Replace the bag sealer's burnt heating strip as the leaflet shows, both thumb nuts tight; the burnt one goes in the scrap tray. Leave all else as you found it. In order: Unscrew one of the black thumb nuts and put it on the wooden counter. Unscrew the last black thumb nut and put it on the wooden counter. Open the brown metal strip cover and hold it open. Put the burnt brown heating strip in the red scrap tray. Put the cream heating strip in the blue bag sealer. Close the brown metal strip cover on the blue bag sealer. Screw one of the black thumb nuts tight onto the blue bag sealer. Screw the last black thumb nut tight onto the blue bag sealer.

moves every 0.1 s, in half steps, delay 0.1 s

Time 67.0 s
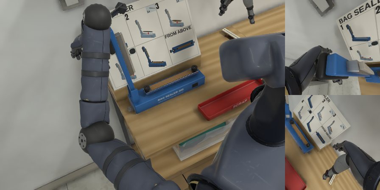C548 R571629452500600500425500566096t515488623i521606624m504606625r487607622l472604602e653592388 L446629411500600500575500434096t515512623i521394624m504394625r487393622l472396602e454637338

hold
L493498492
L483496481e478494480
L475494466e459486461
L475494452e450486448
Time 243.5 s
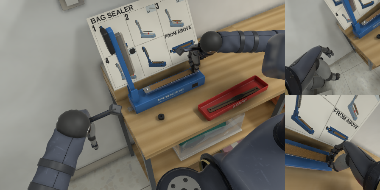C548 R534679444500600500494500600021t515529624i524565626m507565625r490543556l478542551e617641419 L443656353500600500541500409070t515495624i524411625m507411625r490460566l479461560e433625254

R502502499499438498500t501497500i500504499m500504500
R503500501500408500500t500497500
R503500501500398500500t500497500i500501500r500500501l500500501e574490487
R502500499500400500500i500501500r500498503l500499504e555482489
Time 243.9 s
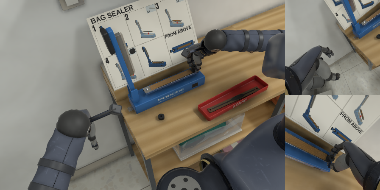C548 R535679444501600500448500585028t515526624i524568625m507569625r490543556l478542551e629640417 L443656353500600500541500409070t515495624i524411625m507411625r490460566l479461560e433625254

R500498500499406503500t500498500r500499503l500499503
R501498502499410503500i500501500r500498506l501498505
R501498502499410503500t500501500r500499507l501498505
R499498503499410503500t500504499m499499500l501499505
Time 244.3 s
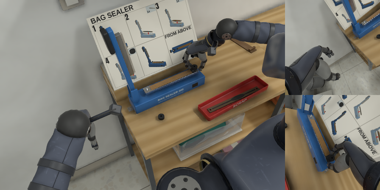C548 R535679444501600500408501539030t515524624i524569625m507569625r490542560l478540555e634639416 L443656353500600500541500409070t515495624i524411625m507411625r490460566l479461560e433625254

R499500503500410500500t501508499i500498500m499497500r500500502l501500501
R498500501500412500500t500505500i500496500m500495500r500500501l500500501
R497498499501422502500e443500512
R497498499501440502500t500497500i500496500m500496500l500500501
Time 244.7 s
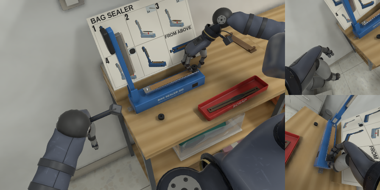C548 R534679445500600500406500467022t516529624i524567625m506566625r490541565l478539559e623641418 L443656353500600500541500409070t515495624i524411625m507411625r490460566l479461560e433625254

R500498500500468500500t500502499i500501500m500500499
Rt500507498i500499499m500499499r500500499l501500499
R500500500500498500500m500499499r500500497l501500497
R500500500t500503500i500499500
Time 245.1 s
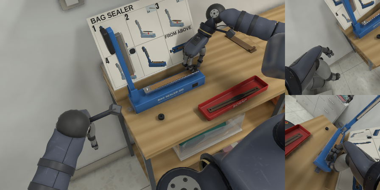C548 R534679445500600500415500448021t515530624i524566625m506565625r490541565l479539559e619641419 L443656353500600500541500409070t515495624i524411625m507411625r490460566l479461560e433625254

Rt500503499r500500497
R499500498500506500500t500505499i499498500m500497499r500500497l501500498
R500502500500520500500l501501498
R502502499500540500500t500507499r500500497l501501498
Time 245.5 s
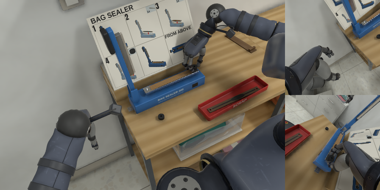C548 R534679445500600500414500449021t515529624i524565625m506565625r490540562l479539556e619641419 L443656353500600500541500409070t515495624i524411625m507411625r490460566l479461560e433625254

R502502499501566497500r500501497l500500498
R502502499499586498500i500498499m500497499l500500498e564486488
R501502497500592500500t502508498i500497499m500496499r500501497l500500498
R501502497501590502500t502509498i500496499m500495499l500501498
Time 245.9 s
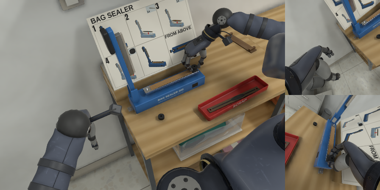C548 R535679445501600500400501501020t515531624i523566625m506565625r490541559l479540553e632639416 L443656353500600500541500409070t515495624i524411625m507411625r490460566l479461560e433625254

R499502498501590502500m499494498r500501498e512526492
R499502498500594500500l500501499e485554495
R498502501500600500500r500501499l500501499e462548501
R498502501499606498500t502509497
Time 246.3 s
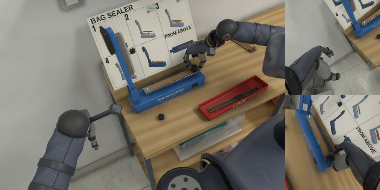C548 R535679444500600500424500565019t515531624i524565625m506565625r490542556l478541551e630646415 L443656353500600500541500409070t515495624i524411625m507411625r490460566l479461560e433625254

R500502500499608498500t501506498i499497499m500497499
R500502500500602500500t500502500i500499500m500499500
R500500500501574497500t500499500i500501500m500501500l500499501
R500500500501514497500t500498500i500503500m500503500
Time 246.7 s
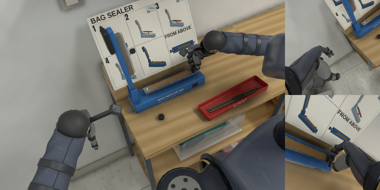C548 R534679444499600500482500598020t515530624i524565625m506564625r490542556l478541551e619648417 L443656353500600500541500409070t515495624i524411625m507411625r490460566l479461560e433625254

R502502499499456498500t500497500i500504500m500504500e540490499
R504502501499416498500i500503500
R503500501499398498500t500496500i500501500r500499502l501500501
R500500500500398500500l500500503
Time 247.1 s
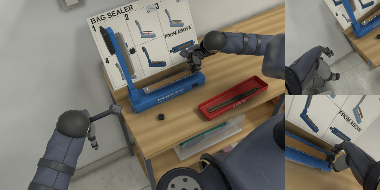C548 R535680444501600500453500588027t515527624i524569625m506569625r490542556l478540552e627647416 L443656353500600500541500409070t515495624i524411625m507411625r490460566l479461560e433625254

R500500500499402503500i500500501r500498506l501499503e544480493
R501498502499406503500m501501500r500499504l501499506
R504496505501408502500i500501500
R501500504500406500500t500503500i500499500m500499500r500500505l500500504
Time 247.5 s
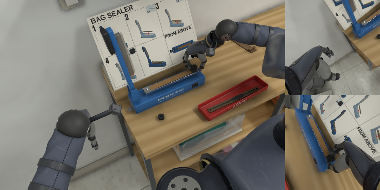C548 R534679444501600500409501542030t515525624i524569626m506569625r490540561l479539555e633644415 L443656353500600500541500409070t515495624i524411625m507411625r490460566l479461560e433625254

R499500503498404501500t501507499i500497499m500497499r500500503l500500501
R498498501498408501500t500504500i500496500m500496500r500500504l500500501
R498500501501420502500t500503500i500495500m500496500
R500500500501448502500m500497501
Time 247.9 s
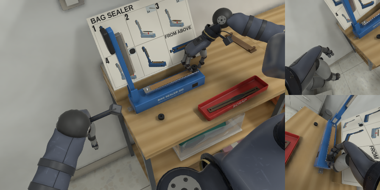C548 R534679445500600500406500467023t515529624i524566625m506567625r490540565l479539559e622645418 L443656353500600500541500409070t515495624i524411625m507411625r490460566l479461560e433625254

R502500499500500500500t500501500i500501500m500501500
R502500499499548498500t500506498i499499499m500500499r500500498l500500499
R504500499500578500500t501510497i499497498m500498498r500500497l501500497e562492491
R502500499500590500500i499495499m500496499
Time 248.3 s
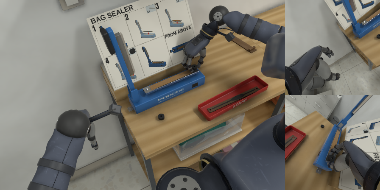C548 R535680445501600500403501476021t515530624i524566625m506566625r490540565l479539559e627645417 L443656353500600500541500409070t515495624i524411625m507411625r490460566l479461560e433625254

R501500497500592500500m500495499r500500497
R499500498501592502500i499494499r500500497l500500498e525504491
R499500498500594500500l500500498
R500500500500594500500r500500497l500500498
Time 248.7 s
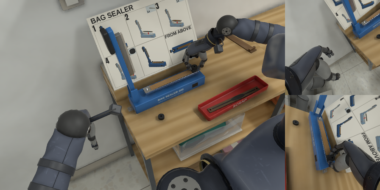C548 R535680444500600500407500536019t515531623i524565625m506566625r490540562l479539556e633644415 L443656353500600500541500409070t515495624i524411625m507411625r490460566l479461560e433625254

R499500498500598500500t502508499r500500497l500501498
R499500498500604500500
R500500500500602500500t501505499i500496499m500497499l500500499
R500500500501588497500t500501499i500499500m500499500r500500501l500499501
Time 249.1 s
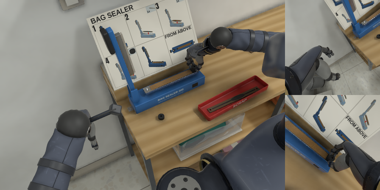C548 R535679444499600500464500593019t515531624i524565625m506565625r491540559l479540553e622646417 L443656353500600500541500409070t515495624i524411625m507411625r490460566l479461560e433625254

R500500500501556497500t500499499i500501500m500501500
R501500502499500498500t500498499i499503500m500503500
R503500501499450498500t500498500i500503500m500503500r500500501e546488499
R504500501500416500500i500503500
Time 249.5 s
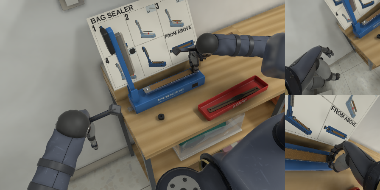C548 R534680444500600500485500599024t515528623i523567625m506567625r491540560l478539554e620646418 L443656353500600500541500409070t515495624i524411625m507411625r490460566l479461560e433625254

R502500499498400501500t500499500
R500498500498396501500t500498500m500501500r500500502l500500502
R500498500501400502500r500500503e546480492
R500498500499404503500t500497501i500501500r499501503
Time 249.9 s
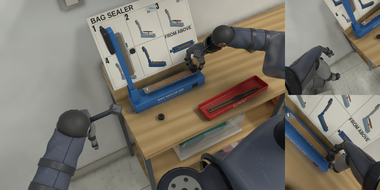C548 R535680444502600500423502564027t515527623i524569625m506569625r491540561l478539555e632643415 L443656353500600500541500409070t515495624i524411625m507411625r490460566l479461560e433625254

R501498502499406503500m500501500r499500503l500500502
R499498503499406504500t501500500i500499500m500499500r500500503l501500503
R499500503499406503500t501506499i500496499m500497499r500500501l501500502
R498500501501410502500t500505500i500495500m500496500r500500502l500500502
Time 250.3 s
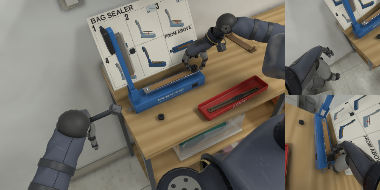C548 R535680444501600500400501508030t515525624i524570625m506569625r490540565l478539558e631643416 L443656353500600500541500409070t515495624i524411625m507411625r490460566l479461560e433625254

R498498501501420502500m500496500r500500501l500500501
R500498500500438500500t500502501i500497501m500502501
R500498500500468500500t500501500i500501500m500501500
Rt500505498i499499499m500498499r500500498l500500498
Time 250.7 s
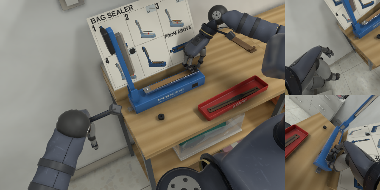C548 R534679445500600500414500449023t515529624i524565626m506567625r490540566l479539559e618644418 L443656353500600500541500409070t515495624i524411625m507411625r490460566l479461560e433625254

Rt501509497i499497498m500495498r500500497l501500497
R500500500500500500500
Rt501509498i500495499m500495499r500500497l501501497
Rr500500497
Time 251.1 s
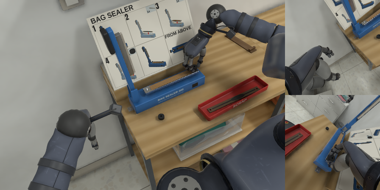C548 R535680445500600500415500448020t515531623i523565625m507566624r490540564l479539557e618644418 L443656353500600500541500409070t515495624i524411625m507411625r490460566l479461560e433625254

R500498500500506500500l500500498
R500498500500520500500m499495499r500500497l500500498
R500498500500540500500t501510497l500500498e539496495
R499498498500568500500
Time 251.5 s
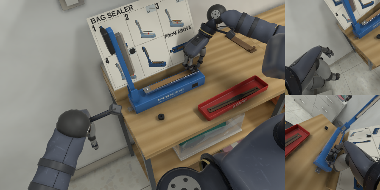C548 R534679445500600500410500457019t515531624i524564625m506565625r490540560l479540554e622644418 L443656353500600500541500409070t515495624i524411625m507411625r490460566l479461560e433625254

R500498500502590499500i499495499r500501497l500501498
R502500499500596500500
R500500500500594500500e533500491
R500500500500594500500e506530492
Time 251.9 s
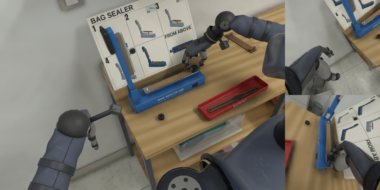C548 R535679444501600500402501520019t516531624i524565625m506565625r490541557l479541552e633643415 L443656353500600500541500409070t515495624i524411625m507411625r490460566l479461560e433625254

R500500500500600500500t500509498m500495498r499501499l500501499e481546494
R500500500500606500500
R501500502500610500500
R501498502500606500500t500505499i500497499m500497499
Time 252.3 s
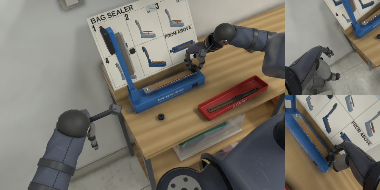C548 R534679444500600500443500582019t515531624i524564625m506565625r490542556l478542551e625650416 L443656353500600500541500409070t515495624i524411625m507411625r490460566l479461560e433625254

R500498500502598499500t500500499i499500500m500500501r501499500l500499501
R500500500501556497500t500499500i500502500m500502500
R500500500499494498500t500498500i500503500m500503500
R503500501500440500500t500497500i500504500m500504500
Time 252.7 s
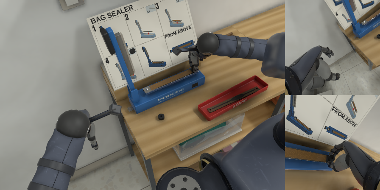C548 R534679444500600500492500600022t515529624i524566625m506566625r491541556l478541552e616651416 L443656353500600500541500409070t515495624i524411625m507411625r490460566l479461560e433625254

R504500501500408500500m500503500e578488494
R504500499500394500500
R502498499498392501500t500498500r500499502l501500502
R500498500499396503500r499500505l500500502e539480495
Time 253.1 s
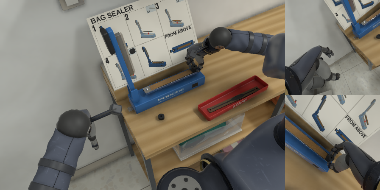C548 R535679444501600500439501579028t515526624i524569625m506569625r491541556l478541552e628649415 L443656353500600500541500409070t515495624i524411625m507411625r490460566l479461560e433625254

R501498502499400503500t500498500r499499505l501499505
R501498502499402503500t500500501m500499500r499500508l501498507
R498498501499400503500t501505499i500498499m500497499r500500505l501499505
R498498501499402503500t500503500i500496500m500496500r500501504
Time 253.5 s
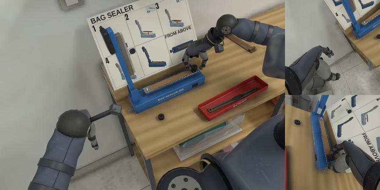C548 R535679444502600500401502516030t515525624i524569625m506569625r490540562l479539557e631647415 L443656353500600500541500409070t515495624i524411625m507411625r490460566l479461560e433625254

R498498501499414503500t500505500m500495500l500500501
R498498501501434502500t500502501i500497501m500501501
R499500498500482500500t500499500i500501500m501500500
R501500497500534500500t500503499i500499499m500498499r500500498l500500499
